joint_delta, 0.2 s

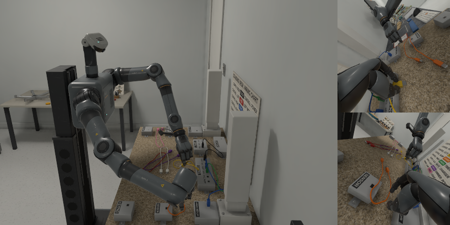R joints 29 53 -3 37 -96 99 64, 523 -472 75, 1 3 -100, 7 100 4, 11, tips 17 27 124, 25 66 125, 6 44 75, -13 40 66. L joints 103 18 -126 84 8 -5 104, 542 -182 103, 16 -4 -99, -35 93 -9, 1, tips 19 -33 124, 24 -57 125, 6 -45 63, -14 -43 57. Torso joints 647. Base. Camera 497 -1399 808, -3 94 -34, 100 3 0

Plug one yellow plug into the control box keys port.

R500500500500500500500499t500500500i500500500m500500500r500500500 L503495504512467430481499t502491498i499508497m500500500r500500500
